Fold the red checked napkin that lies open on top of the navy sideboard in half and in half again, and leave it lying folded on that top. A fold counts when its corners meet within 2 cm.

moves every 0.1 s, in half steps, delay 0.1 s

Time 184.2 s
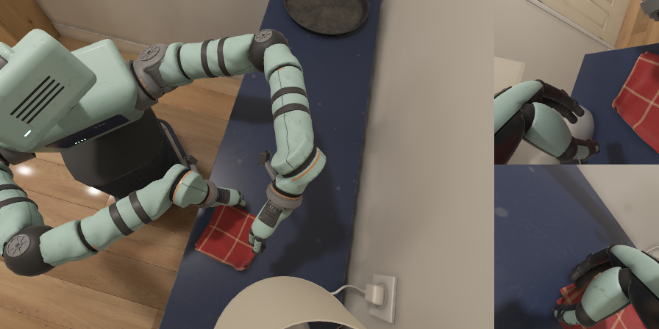C570 R494678287497600500600503492034t513516605i518563605m504561604e406632253 L516644262517596477560509580034t513484605i518437605m504437605e516616360

Rm499504502
Ri500500501
R497506499m499505502
hold
Rm499506502
Rt500505500i500495500m500498501
Ri500494500m500496501
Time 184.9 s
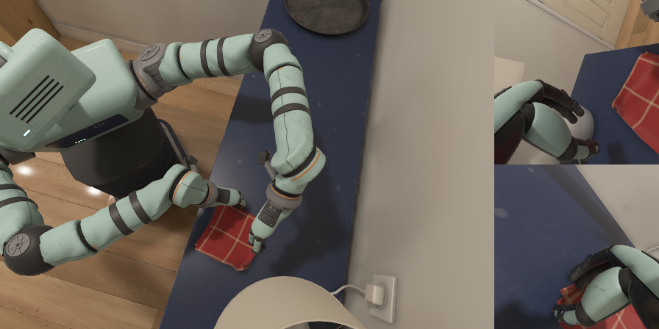C570 R494678287497600500600503492033t513516605i518562606m503561605e406632253 L516644262517596477560509580034t513484605i518437605m504437605e516616360

R496504500t500505500
Rt500509498i499493498m500498499
Rt502525491i499482494m500493497
Rt504535483i499475490m501488496
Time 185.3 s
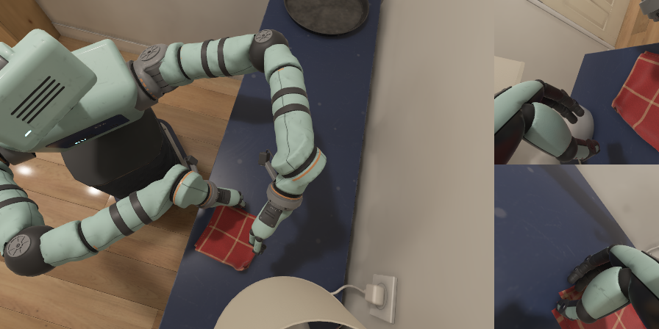C570 R495678286497600500600503492019t513525604i518556605m503556604e406632253 L517644262517596477560508580034t513484605i518437605m504437605e516616360

R496500502t503525488i499483494m501491498
Rt501511496i499490497m500496500
R496500502t501501501i498496500m500499501
Rt501497502i499498500m500500501
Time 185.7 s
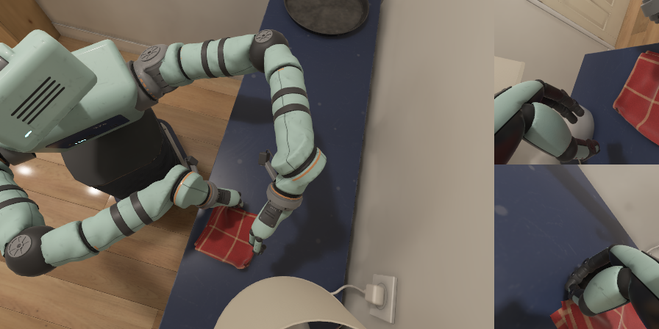C570 R494678286496600500600504492000t513543598i518545602m504548602e406632253 L516644262517596477560509580034t513484605i518437605m504437605e516616360

R496502502t501494504i499499501m500501502
Rt501493504i500500501
Rt501493503i500501501
Rt501494503m500501502
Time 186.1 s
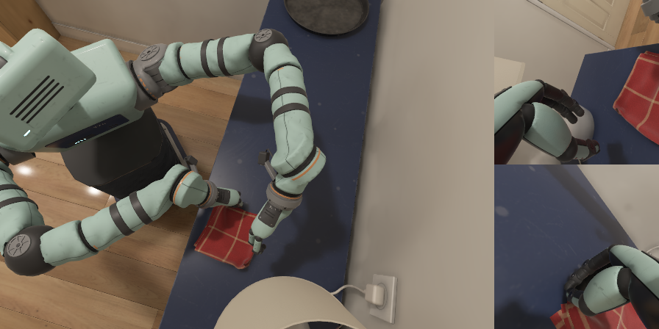C570 R494678286497600500600503492000t512538601i517545604m504547603e406632253 L516644262517596477560509580034t513484605i518437605m504437605e516616360

Ri500502501m500502502
Rt501497501i500503501
Rt501498501m500502502
Rt501497501
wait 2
R498496501t500497501
R498486501
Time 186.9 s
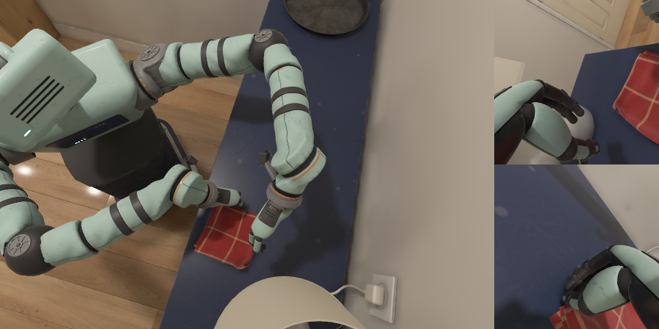C570 R494678286497600500600503492000t513533603i517546604m504547604e406632253 L516644262517596477560509580034t513484605i518437605m504437605e516616360

R499476503
R500468504
R500466509t500496500i500504501m500503500
R503470510t500491500i500509501m500508500
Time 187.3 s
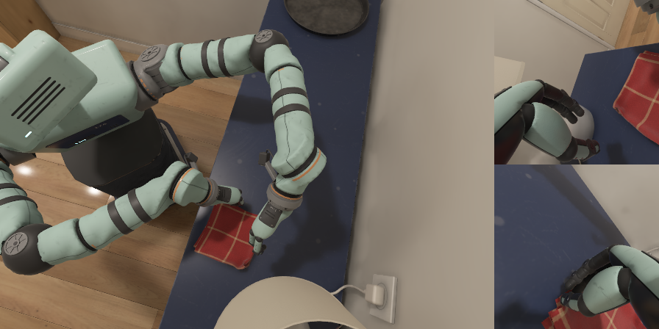C570 R495673287496600500600504492005t512531604i517548605m504549605e407630254 L516644262517596477560509580034t513484605i518437605m504437605e516616360

R501482506
hold
hold
hold
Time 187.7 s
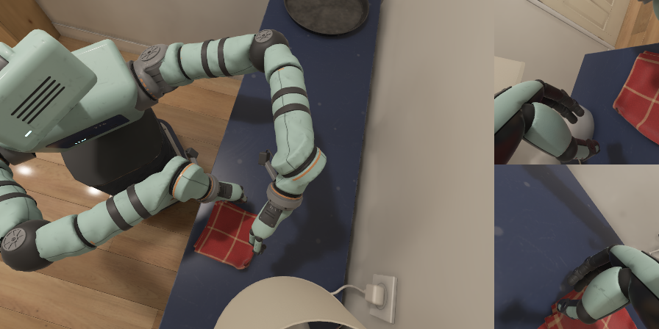C570 R495671288496600500600504492021t512523604i517556605m504556605e407628256 L517644262517596477560509580034t513484605i518437605m504437605e516616360

Lt507497500i500495500m500498500
Lt529483496i501479498m500490502
Lt542465485i503459490m500461499
Lt536451471i504454481m500445487
Lt510447463i503469483m500455483
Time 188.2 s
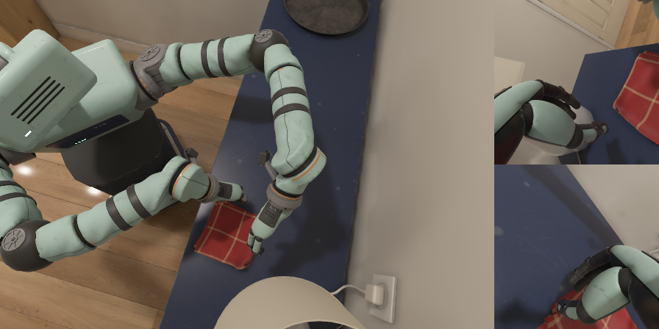C570 R495671288496600500600504492021t512522604i517556606m504556605e407628256 L516644262517596477560509580038t541469602i519415603m503422608e516616360

Lt490459469i502485488
Lt494482484m500492494
Lt496495496i501499499m500501500
Lt497503506i501506506m500530514
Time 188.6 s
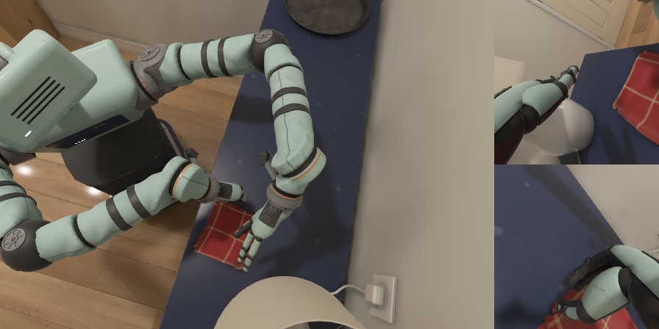C570 R495671288496600500600504492021t512522604i517556606m504556605e407628256 L516644262517596477560509580023t552416564i522384586m503377592e516616360

Lt491510512i502517513m501573504
Lt483515514i502520514m501582467
Lt481513509m501553451
Lt486508504i500509504m500517463
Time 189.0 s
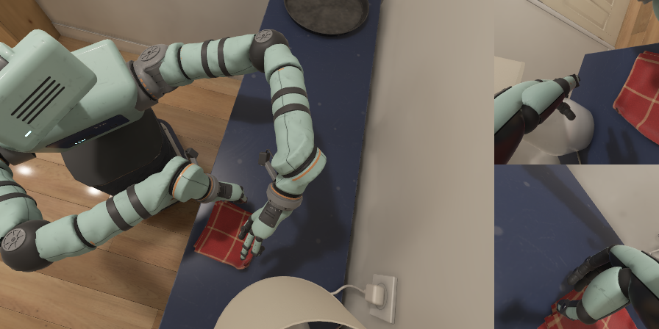C570 R495671288496600500600504492021t512522604i517556606m504556605e407628256 L517644262517596477560509580000t543425575i524398597m504450594e516616360

Lt492503501i500505502
Lt497502501m500500494
Lt499502501m500499495
Rt507503501i501506501m500501501 Lt500502500
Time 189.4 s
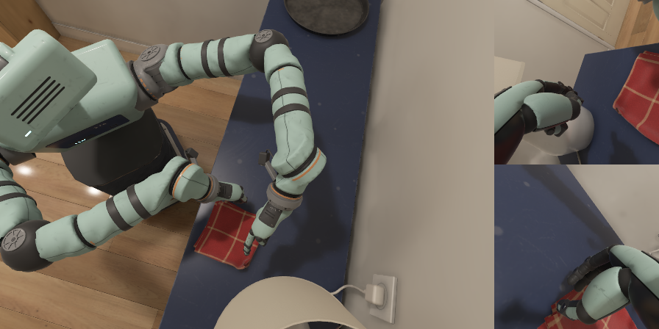C570 R495671288496600500600504492021t512522604i517556606m504556605e407628256 L517644262517596477560509580000t528432579i524407602m504467557e516616360

Rt527515497i502522500m499515504 Lm500500499
Rt540531485i503546490m499543500
Rt535544471i504549481m500555490
Rt512548463i503537480m501548482
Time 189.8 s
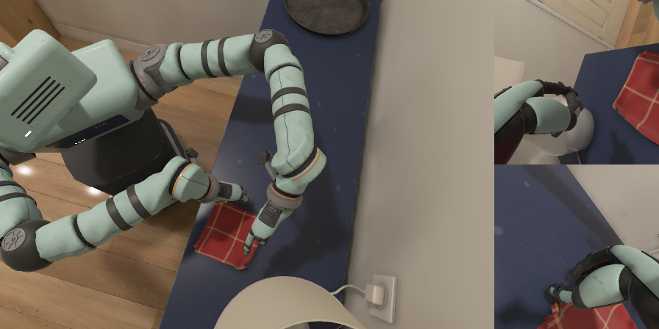C570 R495671288496600500600504492030t539535602i519580605m503575610e407628256 L516644262517596477560509580000t528434579i524407602m504466554e516616360

Rt493537471
Rt492520483m500516487
Rt493507495i500499500m500505495
Rt496498504i501492507m500475514
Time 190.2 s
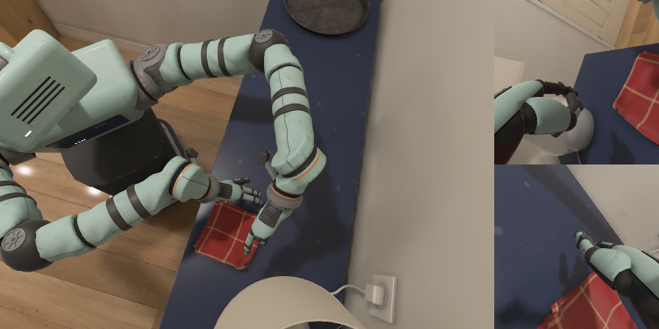C570 R495671288496600500600504492024t551584564i522617586m504624591e407628256 L516644262517596477560509580000t528434579i524407602m504466554e516616360

Rt492490511i502487510m500427509
Rt486485514i502484511m501413473
Rt484486510i501483510m501441449
Rt487490505
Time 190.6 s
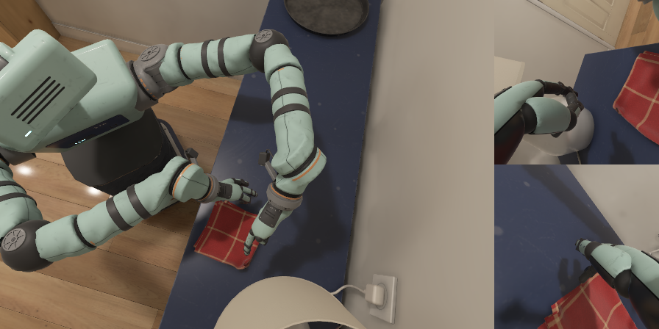C570 R495671288496600500600504492000t541576574i524604596m504553597e407628256 L516644262517596477560509580000t528434579i524407602m504466554e516616360

Rt492497500
Rt496497501m500500495
Rt500497501 L496496502
R490496498500498500500 L493500512501500502500
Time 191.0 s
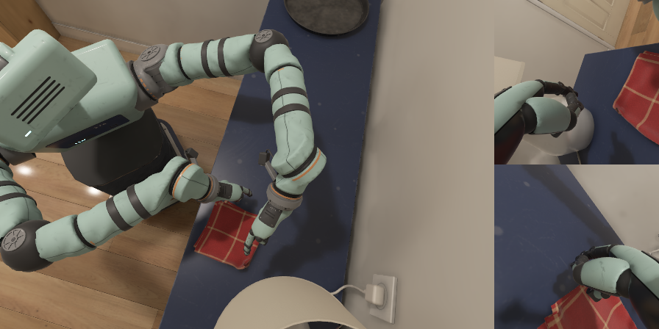C570 R495671288496600500600504492000t527568578i524593602m504533555e407628256 L516644262517596477560509580000t528434579i524407602m504466554e516616360

R480494494497496499500t500498501 L487508528504502503500
R469494490497494499500 L482516542507504505500
R464496489497492499500 L477522553510504506500
R457496485497488499500 L475530563513506509500
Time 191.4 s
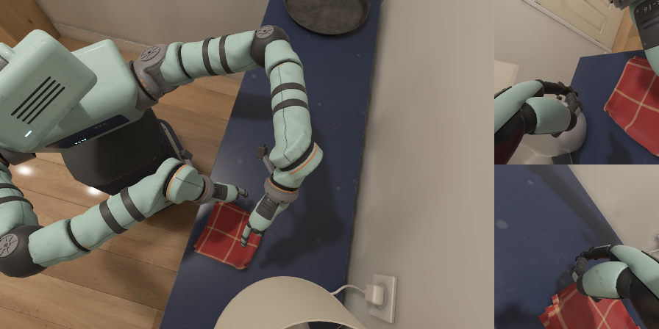C570 R492670287497600499600503495000t528565579i524592602m504533554e404627252 L515646267515597479561508579000t528434579i524407602m504466554e516616365

R452496483495486498500 L474536570514506511500
R452498483493486499500 L472544571517508512500
R454500482493484499500 L472548567519508516500
R457504485495482498500 L478550557519508516500
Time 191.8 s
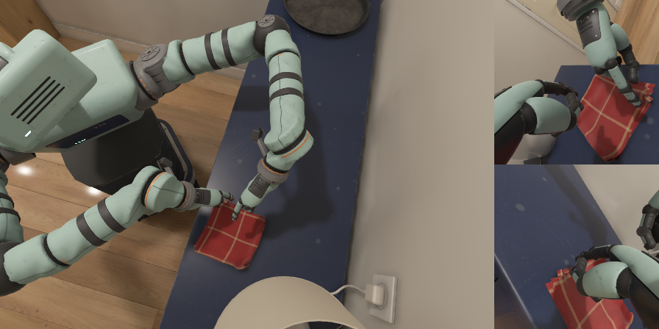C570 R483670283499600495600501504000t528565580i524592602m504533554e396628245 L509655282507599488564505577000t528434579i524407602m504466554e517619376

R463506487495482498500 L484552545520508515500
R471508490493482499500 L487548533518508514500
R479510492493484499500 L490544520517508512500
R486510498496486500500 L493536512513506509500
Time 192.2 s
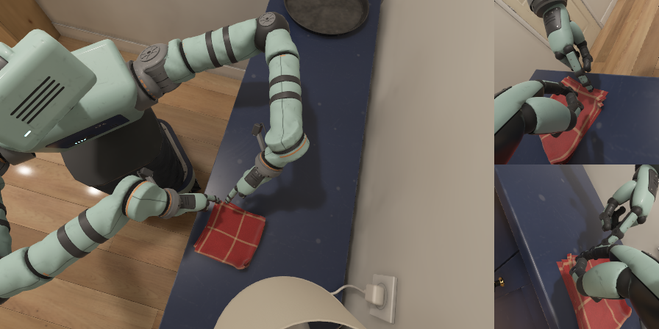C570 R475672280502599490598500518000t528565580i524592602m504533554e389631239 L505667292496600501568502573000t528434579i524407602m504466554e518622380

R491510500496488500500 L496528506510504506500
R496506500497492499500 L497516504506502504500
L498504501
hold
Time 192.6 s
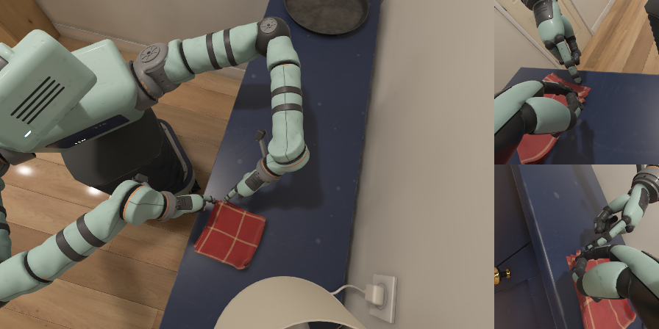C570 R473675279504599487596500527000t527565580i524592602m504533554e388633238 L505674294490599510570500571000t528434579i524407602m504466554e518622377

hold
R498504501 L498508501
R497512499 L498518501
R497512499 L498518501
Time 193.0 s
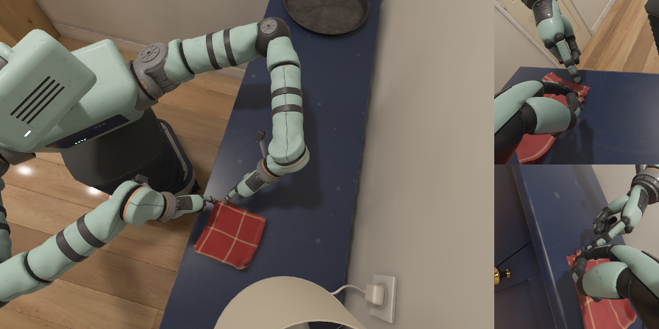C570 R473675279504599487596500527000t527565580i524592602m504533554e388634238 L505675294490599510570500571000t528434579i524407602m504466554e518622377

R498508501 L498512501
R498504501 L496506502
R498502501 L496502502
L498500501
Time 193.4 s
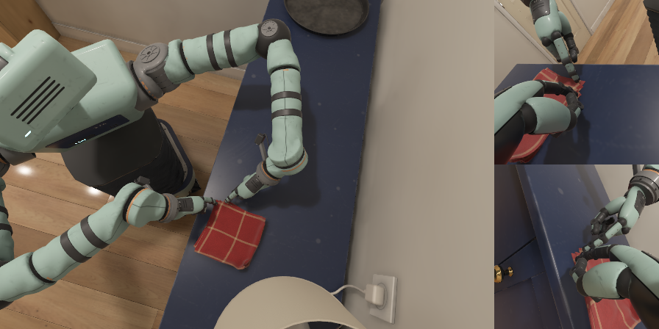C570 R474678279504599487596500527000t527565580i524592602m504533554e388635237 L505679294490599510570500571000t528434579i524407602m504466554e519623376

R496498502
hold
hold
R498498501 L498498501
R498500501 L496500500
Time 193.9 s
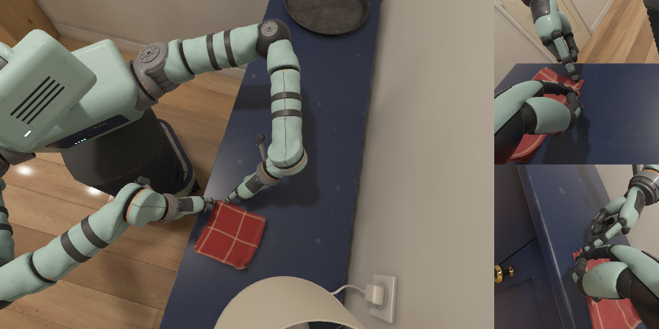C570 R473678279504599487596500527000t527565580i524592602m504533554e388636237 L505679294490599510570500571000t528434579i525407602m504466554e519623376

R498500501 L494500501i499501500
L492498502
L489498501
L487498500
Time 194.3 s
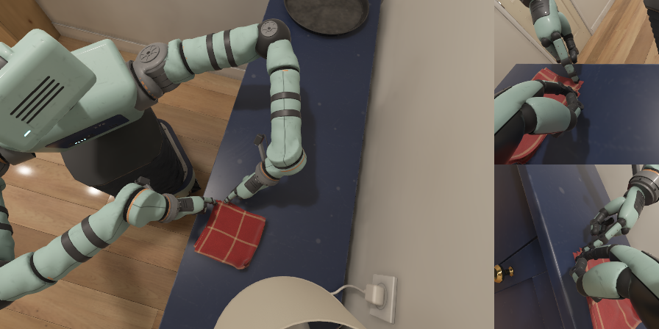C570 R474679279504599487596500527000t527565580i524593602m504533554e388636237 L504679294490599509570500571000t528434579i524407602m504466554e519623376

L485498501
L487498502
L492498502
hold
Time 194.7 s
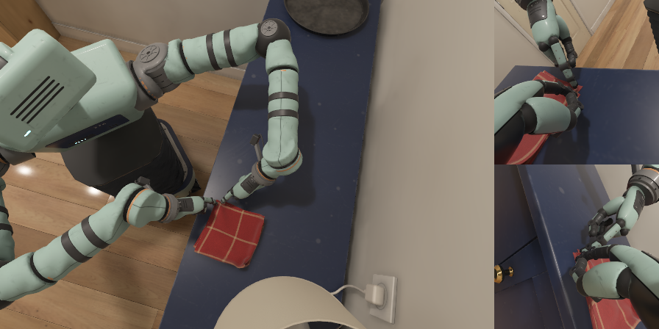C570 R474679279504599487596500527000t527565580i524593602m504533554e388636237 L502679294490599509570500571000t528434579i524408602m504466554e519623376

Li501501501
Ri500499500
hold
L496494502
L498488501
L504474503
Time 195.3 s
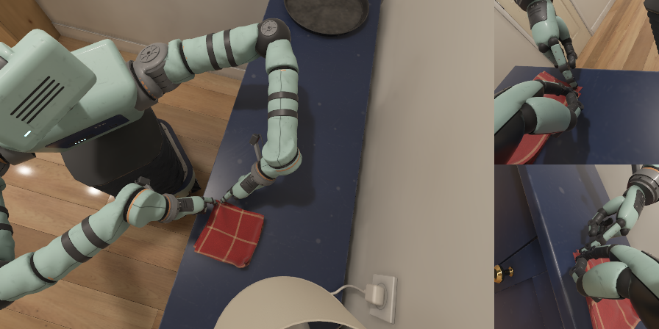C570 R474679279504599487596500527000t527565580i524592602m504533554e388636237 L501679294490599509570500571000t528434579i524408602m504466554e518623376

L509464505i500499499
L505474506
hold
L498496501
